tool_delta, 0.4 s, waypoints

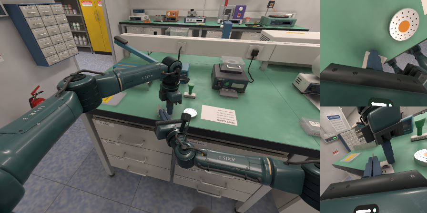R 8 372 436, -32 1 95, 93 16 32, 2. L 43 403 480, 1 100 -1, 40 -1 -92, 0. Head 15 38. Camera 1266, 0 61 79, 100 0 0

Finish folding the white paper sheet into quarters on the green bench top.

R490522499494498570498 L499500508500500500500
